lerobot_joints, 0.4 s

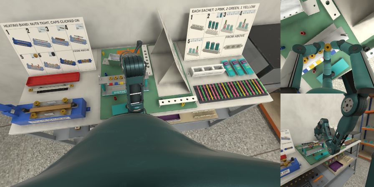R joints 3 20 137 10 -103 151, 500 -36 150, 31 -22 -93, -87 -45 -19, 12, tips 0 -15 152, 15 8 152, -10 6 151. Torso joints 597. Base. Head -7 62. Camera 94 -8 673, 47 -6 -88, -12 -99 0
{"j1.pos": 3.5, "j2.pos": 20.3, "j3.pos": 136.6, "j4.pos": 10.1, "j5.pos": -103.1, "j6.pos": 151.3, "grip.pos": 8, "thumb_x.pos": 0.0, "thumb_y.pos": -14.6, "thumb_z.pos": 151.7, "index_x.pos": 14.6, "index_y.pos": 8.4, "index_z.pos": 151.7, "middle_x.pos": -9.8, "middle_y.pos": 5.7, "middle_z.pos": 151.4, "t1.pos": 597.1, "forward.pos": 0.0, "left.pos": 0.0, "turn_left.pos": 0.0, "pan.pos": -7.0, "tilt.pos": 62.0}

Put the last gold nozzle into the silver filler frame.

{"j1.pos": -0.2, "j2.pos": 12.6, "j3.pos": 138.9, "j4.pos": 4.3, "j5.pos": -91.7, "j6.pos": 147.3, "grip.pos": 0, "thumb_x.pos": 1.0, "thumb_y.pos": -4.6, "thumb_z.pos": 146.7, "index_x.pos": 3.6, "index_y.pos": -3.6, "index_z.pos": 143.7, "middle_x.pos": -3.8, "middle_y.pos": 0.7, "middle_z.pos": 147.4, "t1.pos": 597.1, "forward.pos": 0.0, "left.pos": 0.0, "turn_left.pos": 0.0, "pan.pos": -6.9, "tilt.pos": 62.0}
